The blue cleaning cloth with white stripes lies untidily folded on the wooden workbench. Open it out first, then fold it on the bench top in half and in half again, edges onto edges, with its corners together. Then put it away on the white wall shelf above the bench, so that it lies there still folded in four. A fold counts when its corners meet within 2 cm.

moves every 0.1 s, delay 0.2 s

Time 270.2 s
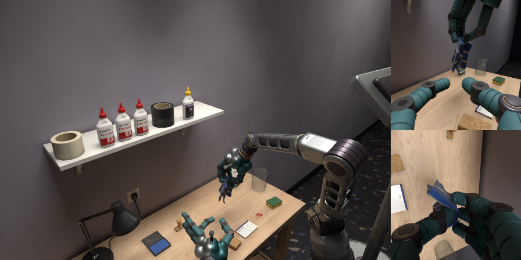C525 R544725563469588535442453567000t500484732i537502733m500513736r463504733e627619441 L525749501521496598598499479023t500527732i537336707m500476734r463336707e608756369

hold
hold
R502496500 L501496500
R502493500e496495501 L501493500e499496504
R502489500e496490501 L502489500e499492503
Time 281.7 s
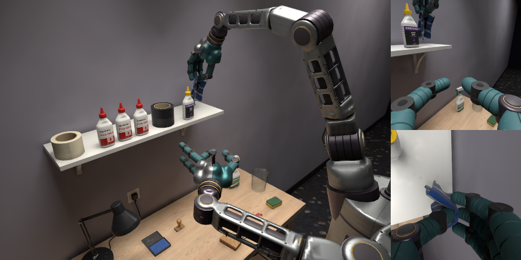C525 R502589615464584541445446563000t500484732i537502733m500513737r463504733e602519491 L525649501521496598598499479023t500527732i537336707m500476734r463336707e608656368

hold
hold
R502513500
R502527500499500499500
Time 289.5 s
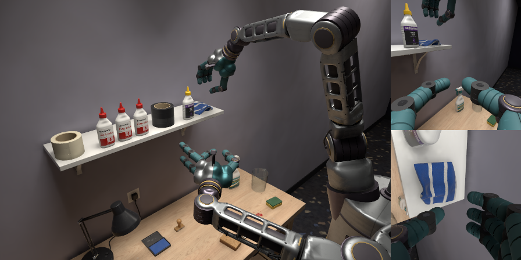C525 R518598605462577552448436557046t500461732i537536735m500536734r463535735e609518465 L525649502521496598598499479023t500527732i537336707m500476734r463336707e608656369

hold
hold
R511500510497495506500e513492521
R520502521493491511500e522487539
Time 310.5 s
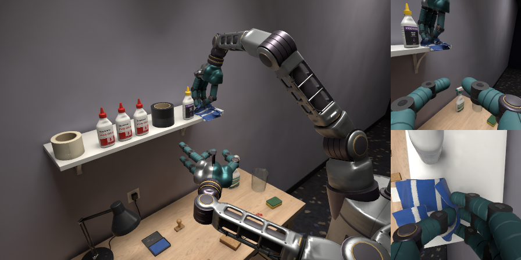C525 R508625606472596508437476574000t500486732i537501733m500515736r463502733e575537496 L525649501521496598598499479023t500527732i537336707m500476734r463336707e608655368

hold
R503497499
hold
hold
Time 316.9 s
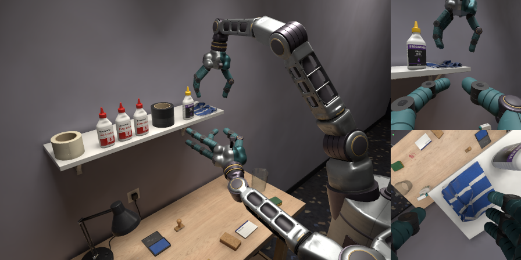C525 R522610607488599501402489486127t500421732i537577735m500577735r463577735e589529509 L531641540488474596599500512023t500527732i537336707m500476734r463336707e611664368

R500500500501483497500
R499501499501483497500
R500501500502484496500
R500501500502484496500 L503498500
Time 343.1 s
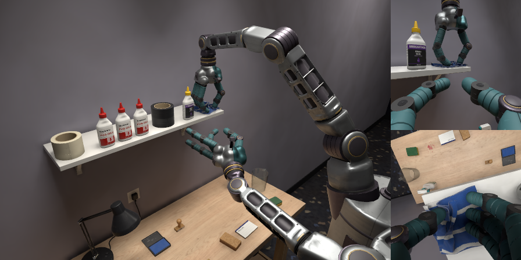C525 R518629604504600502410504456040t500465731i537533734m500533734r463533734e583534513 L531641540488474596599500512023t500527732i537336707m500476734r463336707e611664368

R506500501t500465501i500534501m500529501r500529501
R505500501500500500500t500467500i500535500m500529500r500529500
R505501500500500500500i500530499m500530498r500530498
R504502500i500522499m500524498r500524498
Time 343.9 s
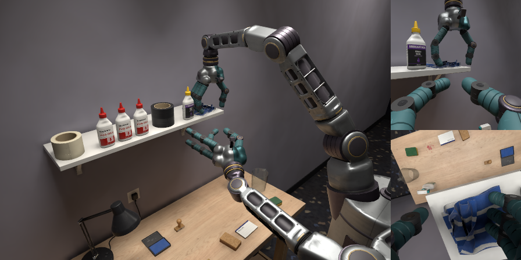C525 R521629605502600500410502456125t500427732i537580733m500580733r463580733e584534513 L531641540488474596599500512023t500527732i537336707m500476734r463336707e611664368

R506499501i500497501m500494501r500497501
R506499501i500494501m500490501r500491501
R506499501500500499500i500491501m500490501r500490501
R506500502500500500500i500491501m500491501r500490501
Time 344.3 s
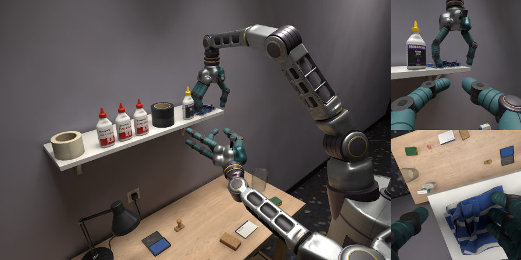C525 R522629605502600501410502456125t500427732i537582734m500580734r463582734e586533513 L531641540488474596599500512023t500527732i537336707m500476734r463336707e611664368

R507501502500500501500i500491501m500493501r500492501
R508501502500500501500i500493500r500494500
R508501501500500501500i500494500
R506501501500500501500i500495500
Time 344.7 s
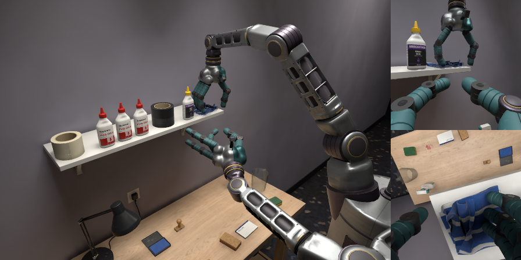C525 R523630606500600499410499456117t500426732i537574735m500571735r463571735e587532514 L531641540488474596599500512023t500527732i537336707m500476734r463336707e611664368

R506501502500500501500
R506500502m500499500r500499500
R506500501500500500500m500499500
R506500501i500499501m500501500r500500501
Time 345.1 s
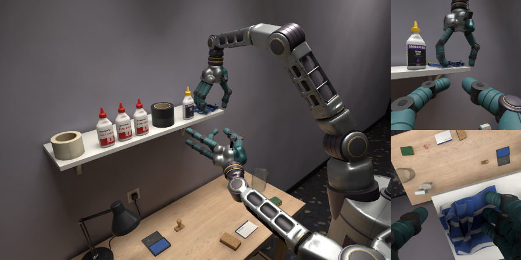C525 R525630607497600498410496456115t500426732i537570734m500569735r463569734e590531515 L531641540488474596599500512023t500527732i537336707m500476734r463336707e611664368

R507500501
R507500501r500501501
R507500501i500499500m500501500r500501500
R506500501
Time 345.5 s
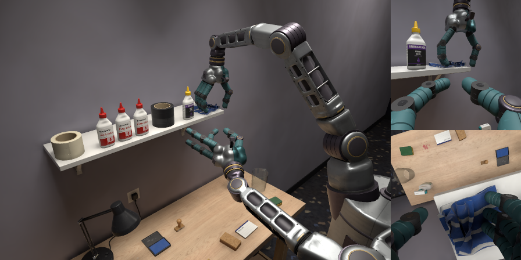C525 R526630607496600497410495456116t500426732i537571735m500570735r463571735e591530516 L531641540488474596599500512023t500527732i537336707m500476734r463336707e611664368

R506500501m500501500r500500499
R505500501m500501500
R505499501
Rm500501500
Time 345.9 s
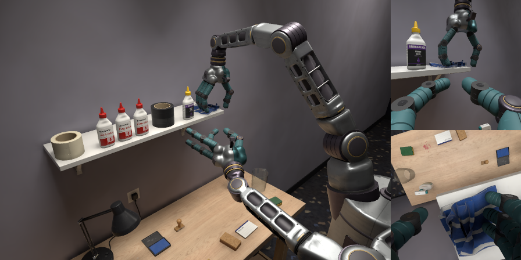C525 R527630608496600497410495456117t500426732i537572735m500571735r463572735e591530516 L531641540488474596599500512023t500527732i537336707m500476734r463336707e611664368

hold
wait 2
R503486500
R503472500
R502464498i500500499e496502499
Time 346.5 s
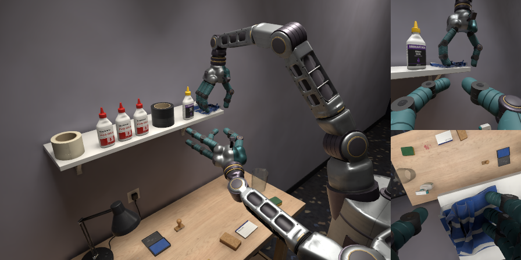C525 R527630608496600497410495456118t500426732i537572735m500572735r463572734e591530516 L531641540488474596599500512023t500527732i537336707m500476734r463336707e611664368

R500466496i500501500e492504499
R493478493501497499500e486508499
R486490490501494498500
R481499487501492497500
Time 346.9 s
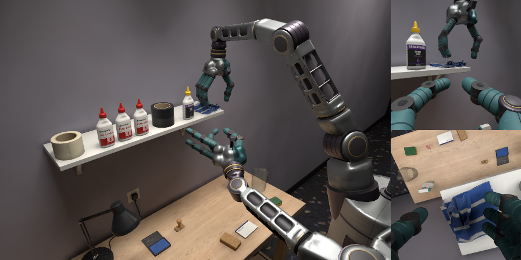C525 R527618608497600499410496456118t500426732i537570734m500572735r463571734e594528516 L531641540488474596599500512023t500527732i537336707m500476734r463336707e611664368

R481500488501492497500
R483500488501492498500 L502498500
R484499488501493498500
R485499488501493498500
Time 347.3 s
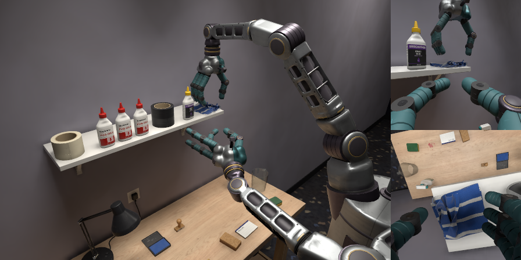C525 R520617604500600500415500447118t500426732i537572735m500572735r463571734e589531514 L531642540488474596599500512023t500527732i537336707m500476734r463336707e611664368

R485499488501493499500
R490499492
hold
R503498500500500501500
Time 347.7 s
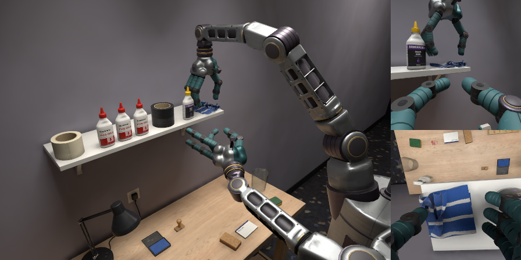C525 R512617599503600502421504438118t500426732i537572735m500572735r463571734e584534513 L531641540488474596599500512023t500527732i537336707m500476734r463336707e611664368

hold
hold
R502497499500500500500
hold
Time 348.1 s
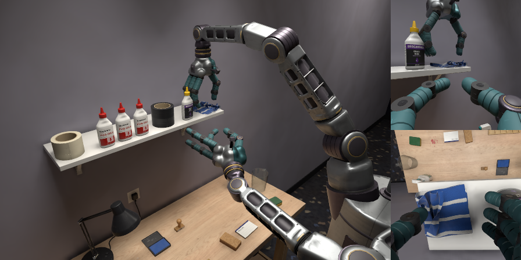C525 R511617599503600502422504437118t500426732i537571735m500572735r463571734e584534513 L531641540488474596599500512023t500527732i537336707m500476734r463336707e611664368

Rt500505500i500495500m500495500r500494500
Rt500511500i500489500m500489500r500488500
Rt500512500i500488500m500488500r500488500
Rt500512500i500488500m500488500r500488500
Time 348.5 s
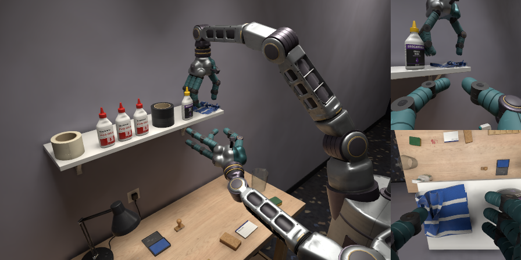C525 R510617599503600502422504437117t500426732i537571735m500571735r463571734e583534513 L531641540488474596599500512023t500527732i537336707m500476734r463336707e611664368

Rt500512500i500488500m500488500r500488500
Rt500512500i500488500m500488500r500488500
Rt500512500i500488500m500488500r500488500
Rt500512500i500488500m500488500r500488500
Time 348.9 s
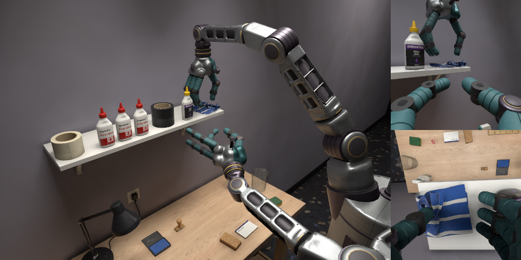C525 R511617599503600502422504437089t500440732i537556735m500557735r463556734e583534513 L531641540488474596599500512023t500527732i537336707m500476734r463336707e611664368

Rt500512500i500487500m500488500r500488500
Rt500513500i500487500m500487500r500488500
Rt500513500i500487500m500488500r500488500
R503498499t500513500i500487500m500487500r500488500
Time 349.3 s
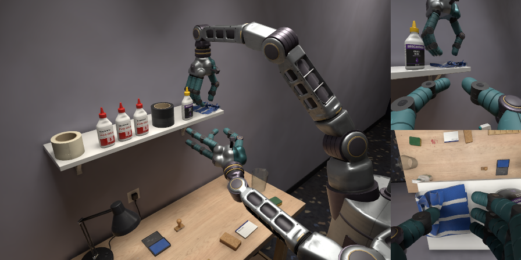C525 R511617599503600502422504437061t500453732i537542735m500542735r463541734e583534513 L531641540488474596599500512023t500527732i537336707m500476734r463336707e611664368

Rt500513500i500488500m500487500r500488500
Rt500511500i500494500m500494500r500495500
Rt500506500i500496500m500495500r500495500
Rt500502499i500498499r500499500
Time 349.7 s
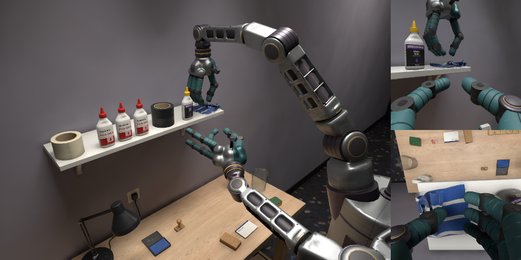C525 R511617599503600502422504437031t500468732i537526735m500527735r463527734e583534513 L531641540488474596599500512023t500527732i537336707m500476734r463336707e611664368

Rt500503498i500496499m500496499r500497499
Rt500501500i500499500m500499500r500500499
Rr500499500
Rt500500501
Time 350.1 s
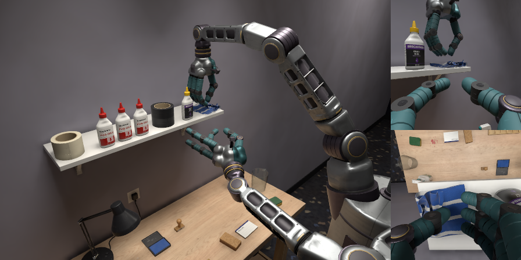C525 R511617599503600502422504437019t500475731i537522734m500522735r463523734e583534513 L531641540488474596599500512023t500527732i537336707m500476734r463336707e611664368

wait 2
R503508500501500499500
R503518499502500498500
R502523499502500498500e485509494
R501520499502500498500
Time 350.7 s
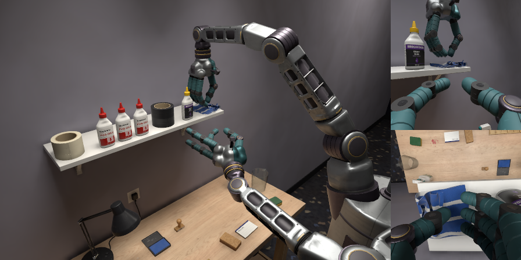C525 R511620599504600503422505437019t500475732i537522735m500522735r463523734e583534512 L531641540488474596599500512023t500527732i537336707m500476734r463336707e611664368

R501515499
R503510499502500499500
R504504500
hold
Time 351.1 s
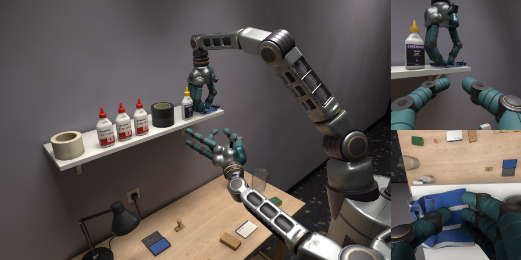C525 R510629599507600505422509438019t500475732i537522735m500522735r463523734e580536510 L531642540488474596599500512023t500527732i537336707m500476734r463336707e611664368

R503500499i500501500
hold
Rt500497500i500504500m500503500r500503500
R503500500499500500500t500492500i500512501m500510500r500509501
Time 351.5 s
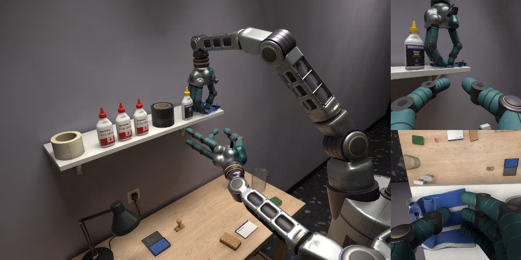C525 R511629599507600506422509438019t500475732i537521734m500522735r463522734e580536509 L531641540488474596599500512023t500527732i537336707m500476734r463336707e611664368

R504500501499500501500t500486500i500519501m500518500r500517501
R505499501t500483500i500526500m500526500r500524500
R505500501499500501500t500481500i500531499m500530499r500530499
R505500501499500501500t500481499i500533498m500531498r500532498
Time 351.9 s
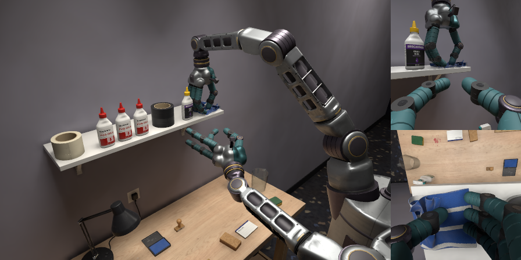C525 R511629599506600505422508438037t500466732i537532734m500532734r463531734e580536510 L531641540488474596599500512023t500527732i537336707m500476734r463336707e611664368

R504500501t500480500i500533498m500531498r500532498
R504500501t500477500i500531498m500530498r500531498
R505500501500500500500t500483500i500522499m500522498r500523498
R505500501t500491500i500512500m500512499r500513499
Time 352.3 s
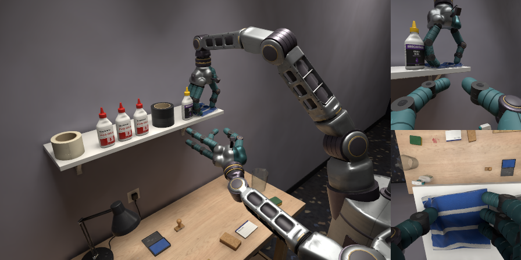C525 R512629600505600503422506437095t500444732i537568732m500567732r463567732e581535511 L531641540488474596599500512023t500527732i537336707m500476734r463336707e611664368

R505500501t500498500i500502501m500502501r500503501
R505499501501500500500i500496502m500496502r500496502
R505499502i500491503m500491503r500492503
R506499502501500500500i500487502m500488502r500489502
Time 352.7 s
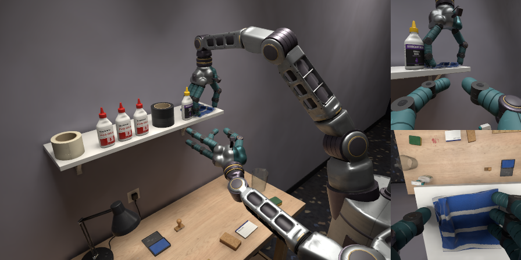C525 R513629601504600502422505437122t500432732i537584732m500583731r463583732e582535512 L531641540488474596599500512023t500527732i537336707m500476734r463336707e611664368

R506500503i500486502m500487502r500488502
R506500503i500486501m500488501r500488501
R506500503501500499500i500488501m500490501r500489501
R506500503t500499500i500497501m500498501r500498501
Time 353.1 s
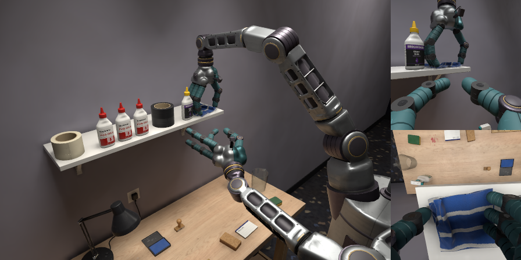C525 R514629601503600502422503437110t500432732i537572734m500571734r463572734e583534512 L531641540488474596599500512023t500527732i537336707m500476734r463336707e611664368

R506500502501500499500t500504499i500499500m500499500r500499500
R506500502t500508499i500499500m500498500r500498500
R506501502501500499500t500509500i500497500
R506500502t500508500i500496500m500496500r500496500
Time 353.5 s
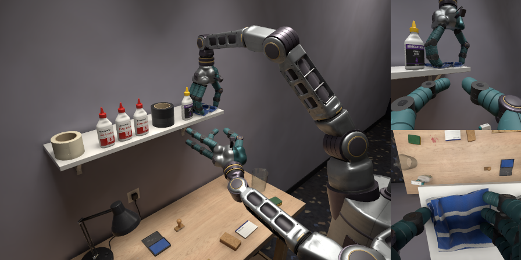C525 R515629602503600502422503437104t500433732i537567734m500566735r463567735e584534513 L531641540488474596599500512023t500527732i537336707m500476734r463336707e611664368

R506500503t500504500i500496500m500496500r500496500
R506500503501500499500t500502500i500496500m500496500r500496500
R506500502m500496500
R506500502i500497500r500497500
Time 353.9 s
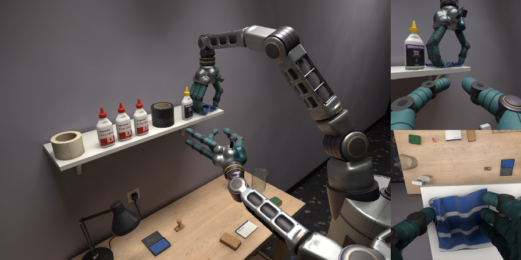C525 R516629603502600502422503437093t500441732i537564734m500563735r463564735e584534514 L531641540488474596599500512023t500527732i537336707m500476734r463336707e611664368

R506500502
R506500502
R505500502
R505500502500500500500
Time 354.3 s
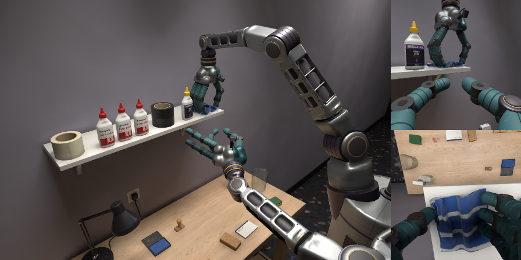C525 R518629604502600502422503437090t500442732i537561734m500561734r463562734e585533514 L531641540488474596599500512023t500527732i537336707m500476734r463336707e611664368

R506500502
R506500502501500499500
R505499501
Rt500495500m500501500
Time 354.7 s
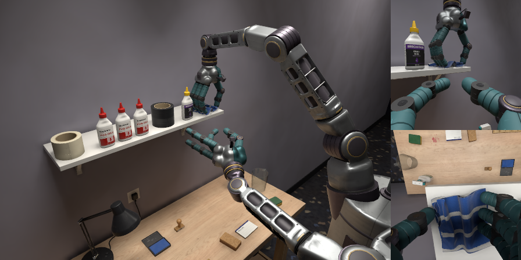C525 R519629605501600501422502437090t500442732i537561734m500560734r463561734e586533515 L531641540488474596599500512023t500527732i537336707m500476734r463336707e611664368

Rt500492500i500503501m500504500r500503500
Rt500492500i500504501m500505500r500504500
Ri500505501m500505500r500504500
Rm500504500r500503500
